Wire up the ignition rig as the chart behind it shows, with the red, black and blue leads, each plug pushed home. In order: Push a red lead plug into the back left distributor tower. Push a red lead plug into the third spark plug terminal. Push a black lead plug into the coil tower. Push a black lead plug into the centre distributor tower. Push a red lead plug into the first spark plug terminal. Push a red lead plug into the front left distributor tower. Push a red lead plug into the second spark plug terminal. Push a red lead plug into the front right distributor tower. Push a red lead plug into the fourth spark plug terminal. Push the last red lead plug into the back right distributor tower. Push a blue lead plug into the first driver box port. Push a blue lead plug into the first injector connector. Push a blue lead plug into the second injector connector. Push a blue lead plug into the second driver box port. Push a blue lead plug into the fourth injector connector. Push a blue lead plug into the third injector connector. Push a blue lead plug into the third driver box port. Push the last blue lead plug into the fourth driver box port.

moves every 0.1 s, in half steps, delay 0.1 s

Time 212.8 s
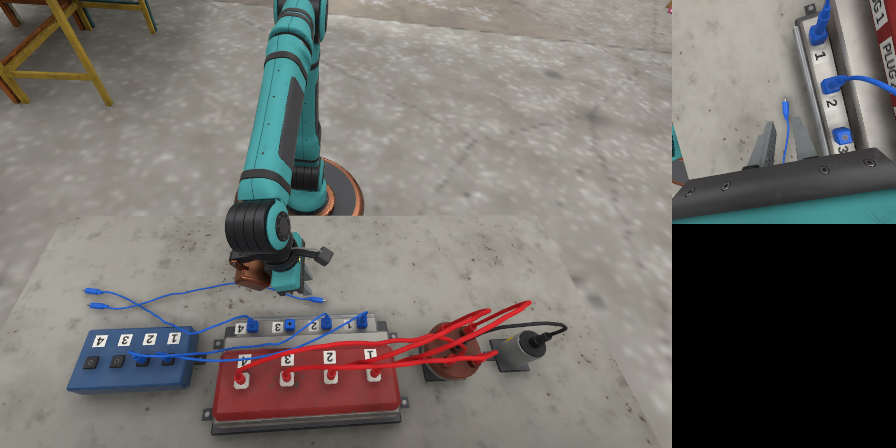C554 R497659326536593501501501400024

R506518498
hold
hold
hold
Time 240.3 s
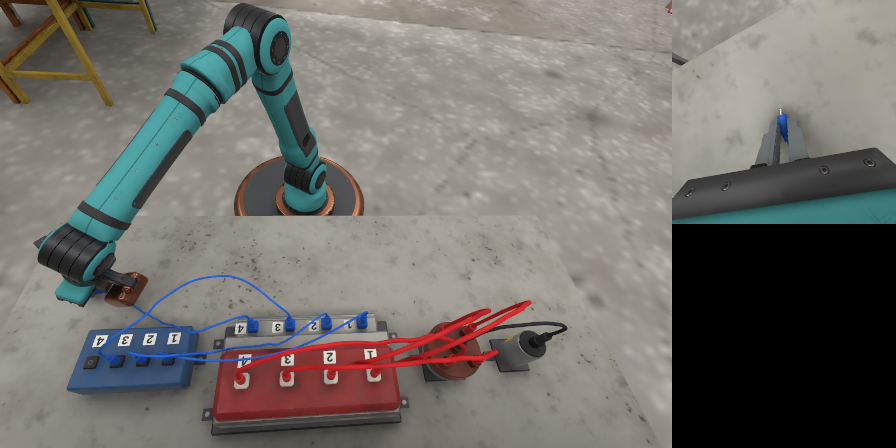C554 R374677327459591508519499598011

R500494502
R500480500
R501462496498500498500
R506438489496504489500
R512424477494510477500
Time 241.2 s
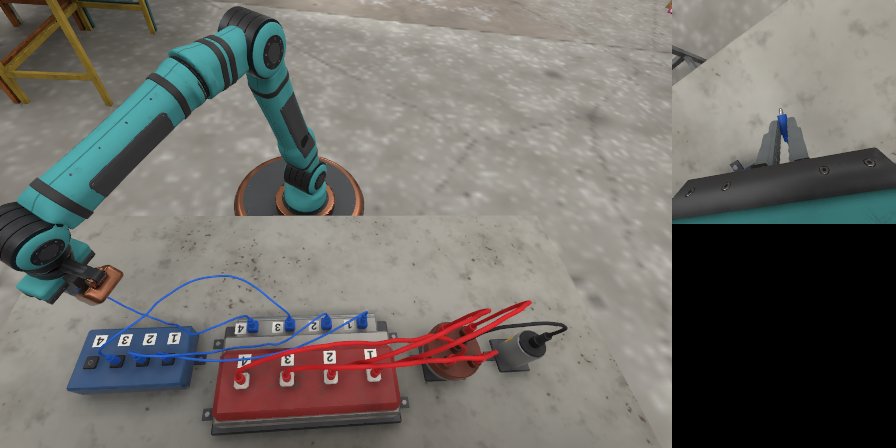C554 R376663321481598505528500596011

R527456446471528427500
R531460443468528428500
R530464441465528428500
R532470440464528429500
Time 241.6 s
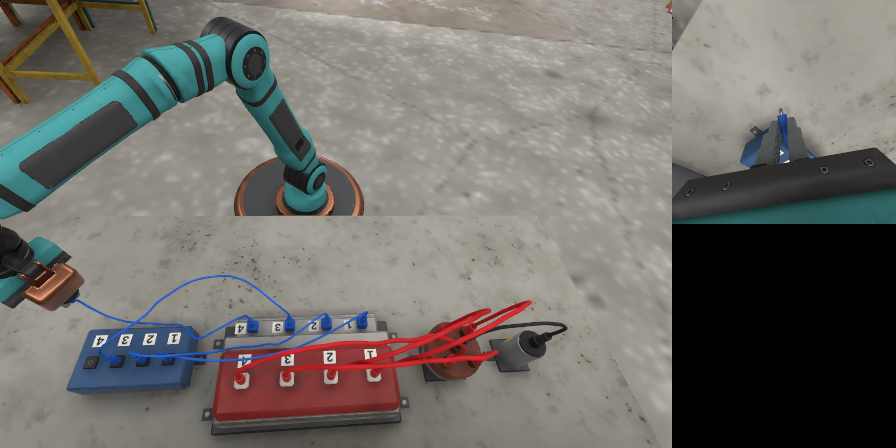C554 R381656312520597490542501591011

R536474438459528431500
R539478438457528433500
R541484436454528434500
R538488437452528436500
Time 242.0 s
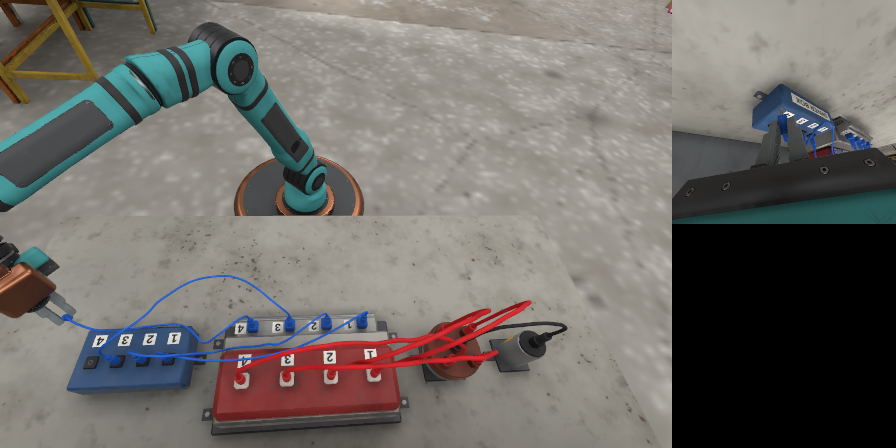C554 R387652302551579465556501583011

R539494441454528442500
R540498444458524451500
R541502449469518466500
R540506454480512477500
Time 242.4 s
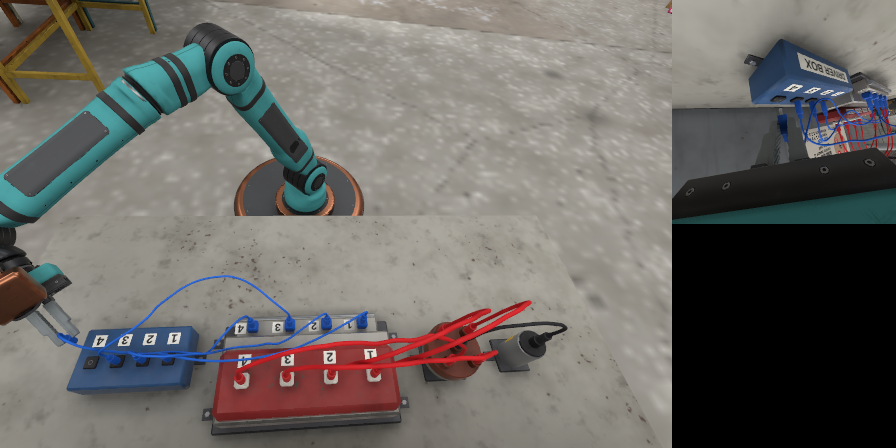C554 R393652292564549441567501574011

R533508464
R525506477
hold
R506500497
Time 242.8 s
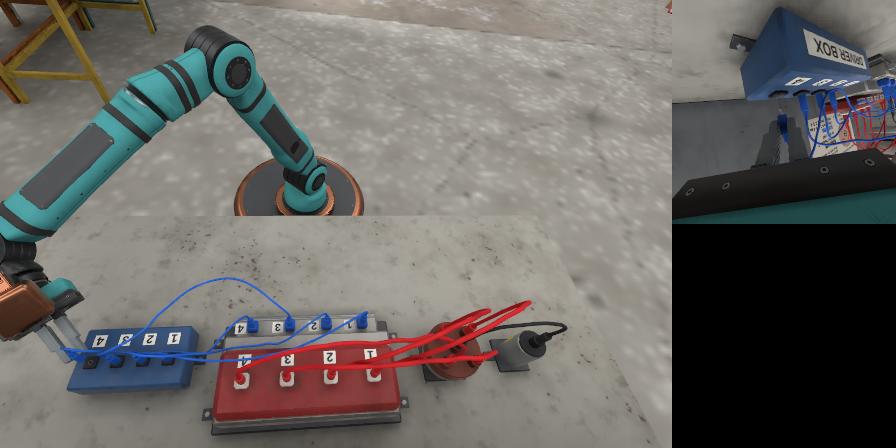C554 R398653286565541436570500571011

hold
hold
hold
hold
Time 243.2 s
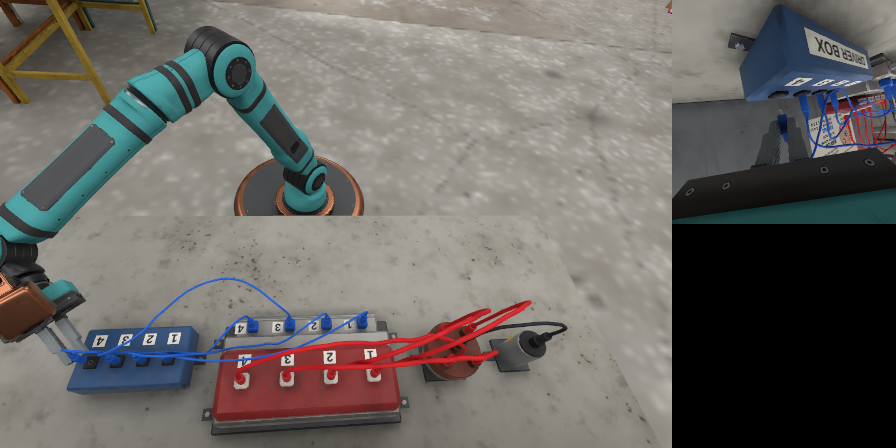C554 R398654285565541436570500571011

hold
R501500504
R501504504
R501506504
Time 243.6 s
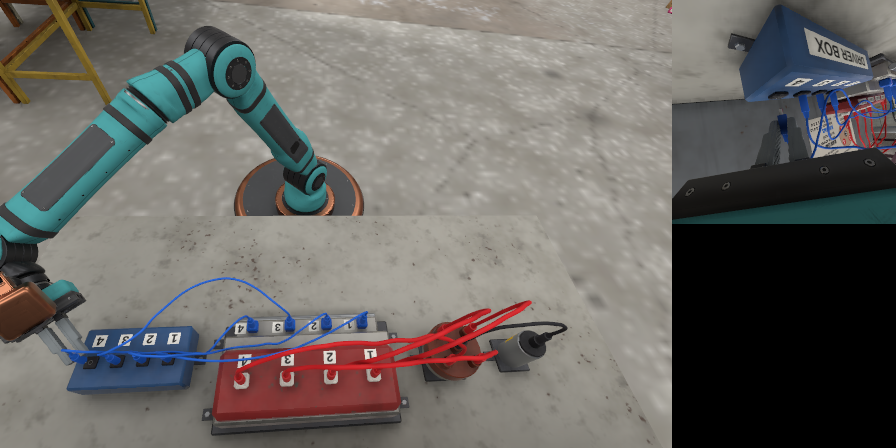C554 R398654285565541436570500571011

R501506504
R501506504
R501508504
R501510504
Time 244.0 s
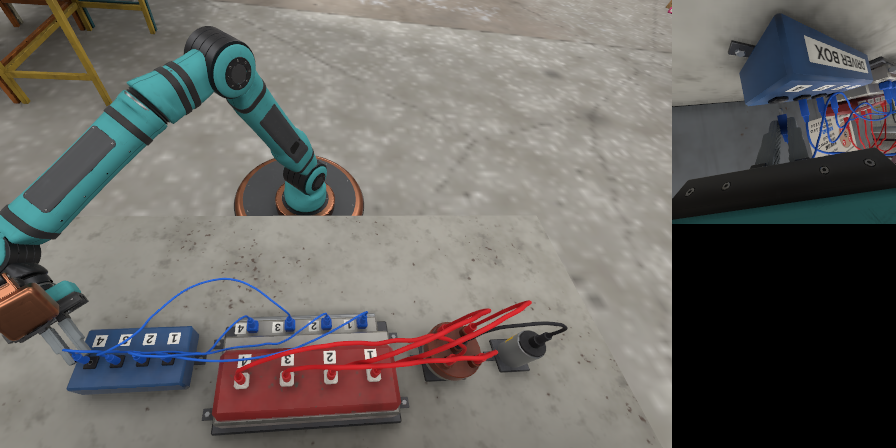C554 R398655286565541436570500571011

R500512503
R501512501
R501512501
R503512500
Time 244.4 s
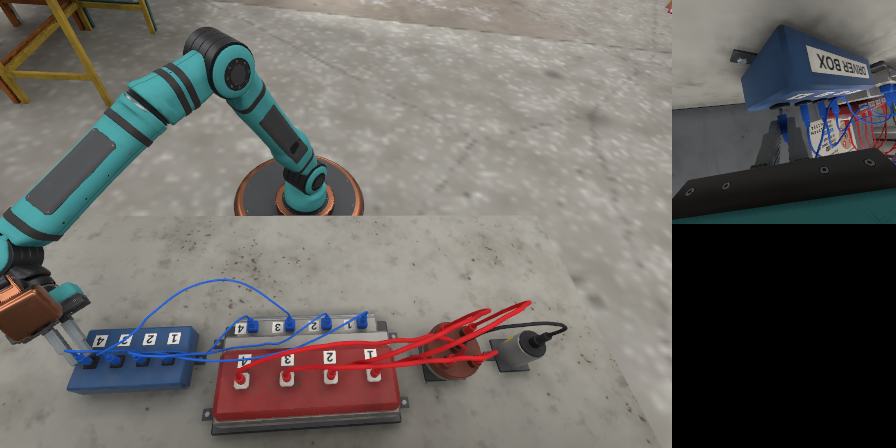C554 R398657286565541436570500571011

R504514501
R504516501
R504520501
R503522500
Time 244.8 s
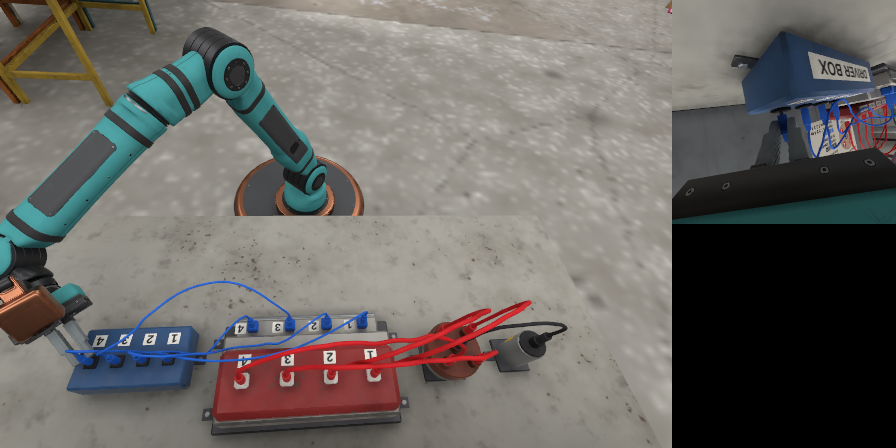C554 R398659286565540436570501571011

R503518500
R501498501500500500500
R501498501503500503500
R501498501503500503500
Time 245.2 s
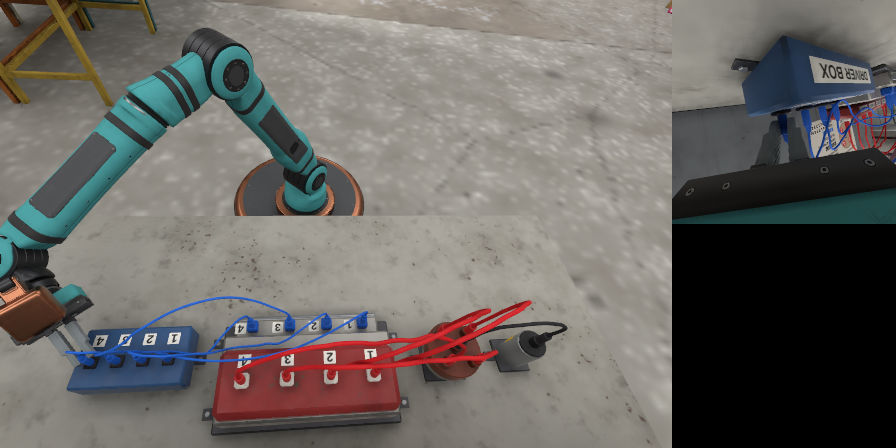C554 R398659286566539435570500571011

hold
hold
hold
R503498500501500501500
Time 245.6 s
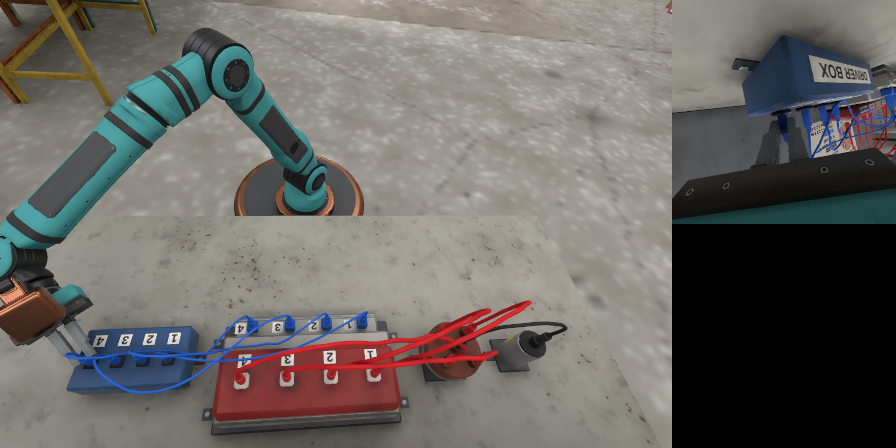C554 R398659286565540436570500571011

hold
R501500501
R501502501
hold
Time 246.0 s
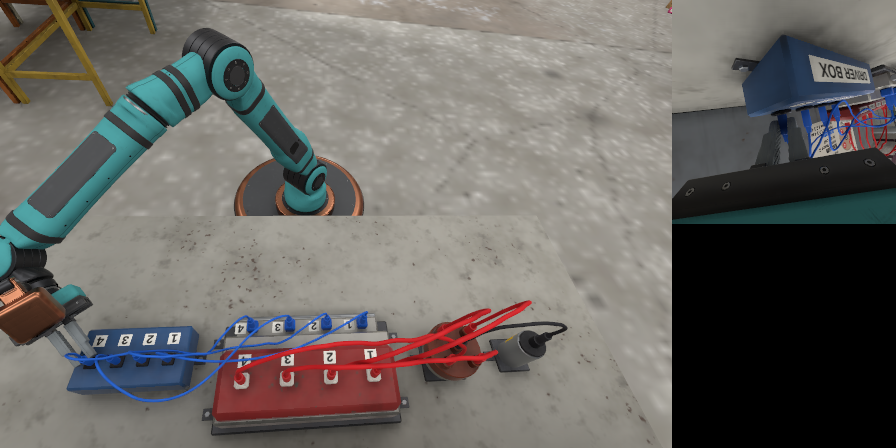C554 R398659286565541436570500571011

hold
R501496501500500500500
hold
hold
hold
R500496503
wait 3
R500496503500500500519
hold
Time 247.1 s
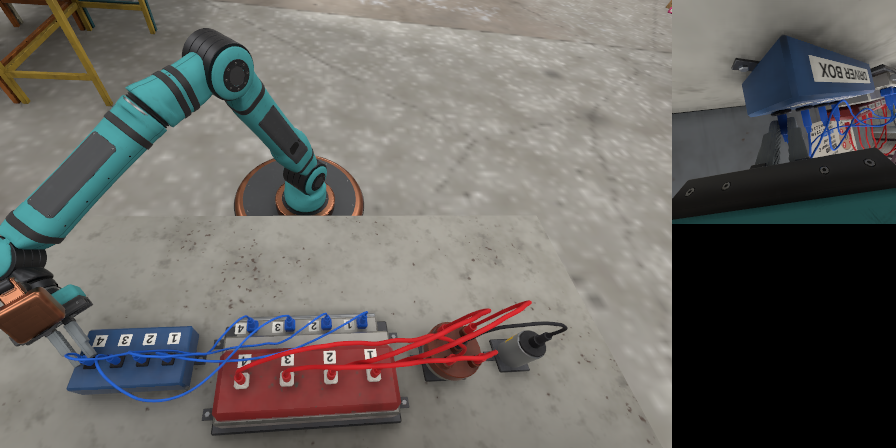C554 R398659286565541436570500572011

hold
hold
R500496506
R490492515
R477486528501500501500
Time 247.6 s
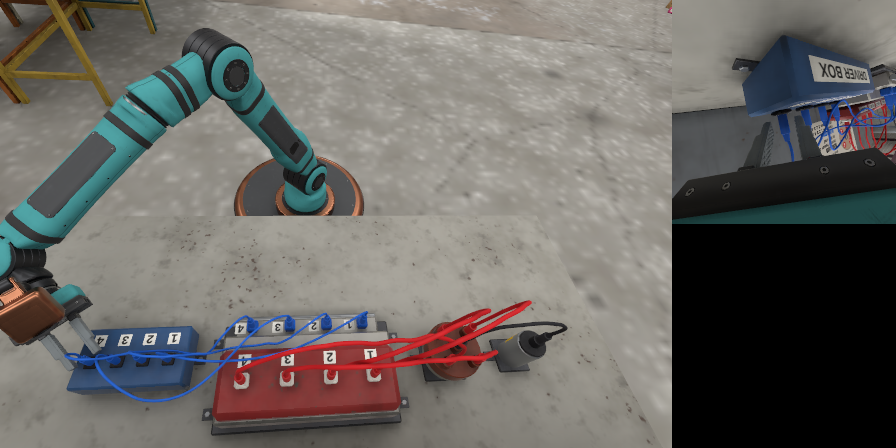C554 R398659286565541436570500572030

R456474549
R450460566
R478446583501504501500
R520436595501508501500
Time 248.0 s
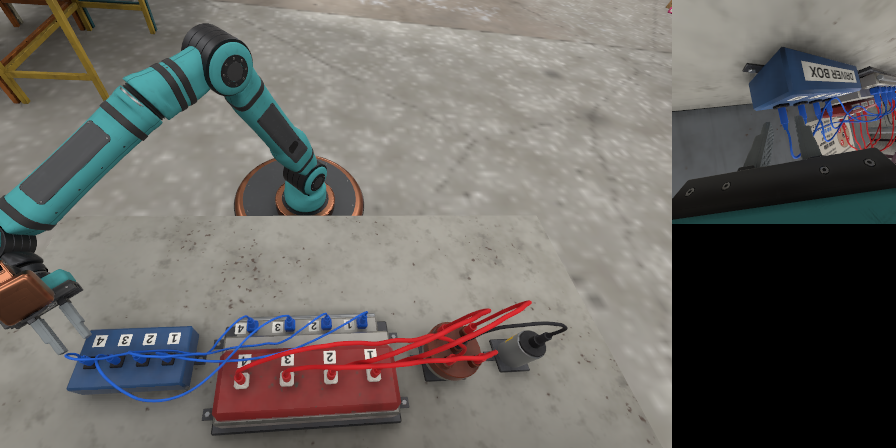C554 R391656293565541436570500571030

R567434597504516504500
R592436594506522506500
R606442589507526507500
R610446587507528507500
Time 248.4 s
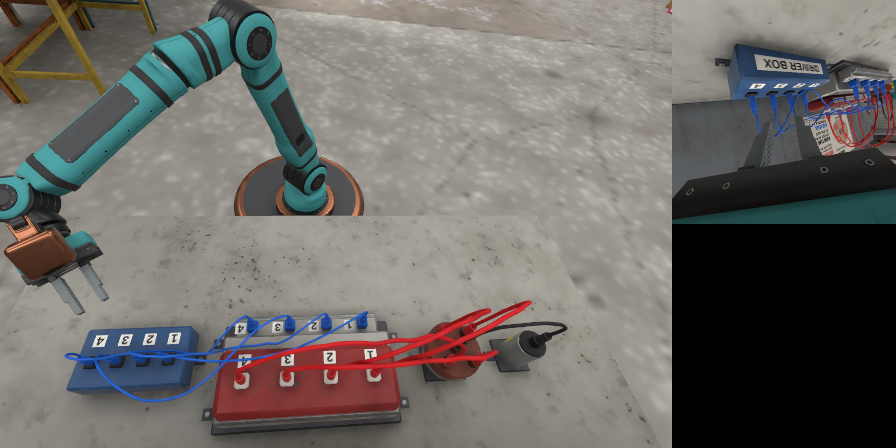C554 R401646308558544432576500565030

R612448584508528506500
R615448584508528506500
R614448584508528506500
R616448586508530505500
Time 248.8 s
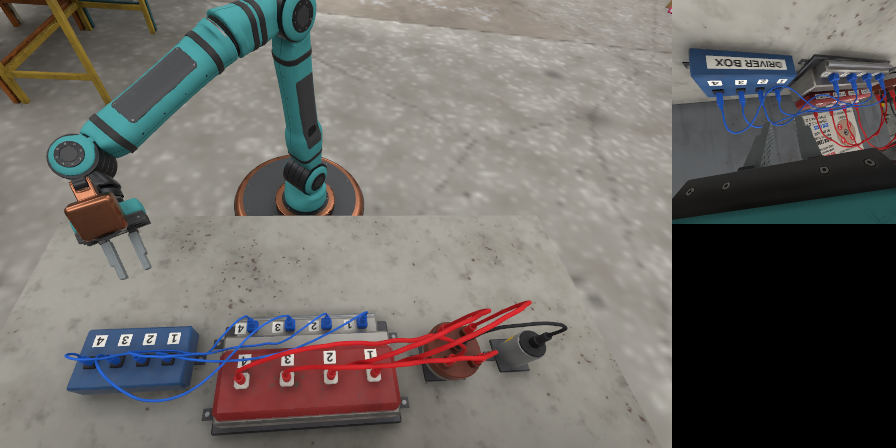C554 R419638321545549425585500552030

R617448585509530505500
R618448585509530505500
R617450584509530504500
R619450583509530504500
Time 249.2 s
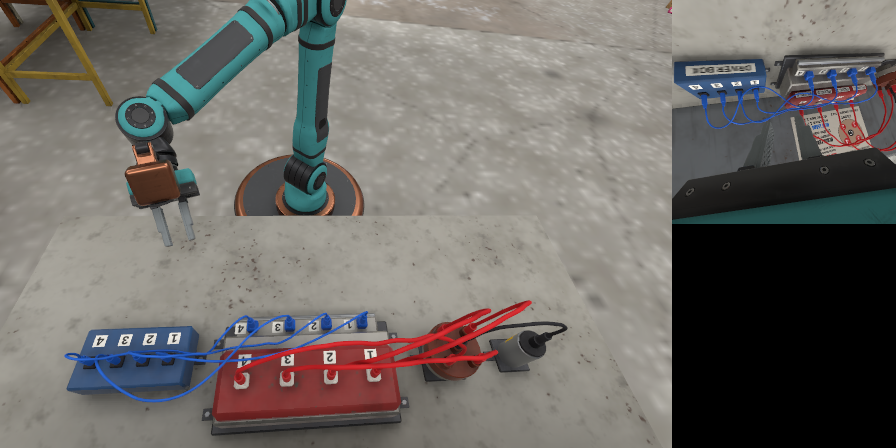C554 R438630335531554422593500537030

R620450583509528503500
R622450584510528503500
R619448585508528502500
R616450583508528502500
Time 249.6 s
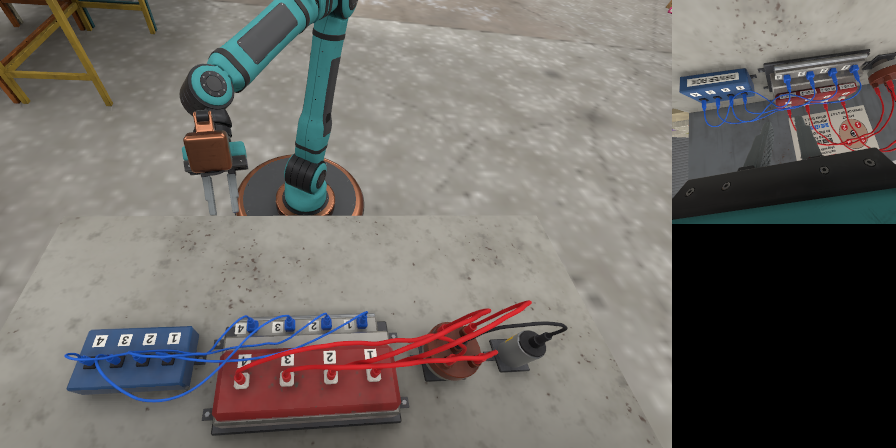C554 R457622348517559421598500521030

R607454576506524501500
R597458568504518501500
R578466554504512498500
R560472542
